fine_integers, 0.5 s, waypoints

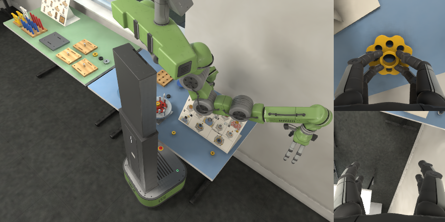R 372 -648 429, 0 0 -100, 87 49 0, 126, tips 18 -74 147, 18 74 147, -18 74 147, -18 -74 147. L 517 74 30, 0 0 -100, 21 98 0, 27, tips 19 21 146, 18 -22 146, -18 -20 145, -18 20 145. Base. Camera -510 -794 1462, 38 50 -78, 82 -57 4
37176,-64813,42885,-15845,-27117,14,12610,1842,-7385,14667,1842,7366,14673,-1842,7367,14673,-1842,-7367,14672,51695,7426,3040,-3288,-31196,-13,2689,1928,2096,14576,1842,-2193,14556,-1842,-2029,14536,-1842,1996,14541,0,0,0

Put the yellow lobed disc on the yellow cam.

37080,-64785,42920,-15749,-27134,40,12610,1842,-7381,14669,1842,7362,14675,-1842,7362,14675,-1842,-7362,14675,50472,6101,12241,-3277,-31228,10,1215,1850,605,14000,1842,-145,13808,-1842,-89,13756,-1842,48,13792,28,-27,1
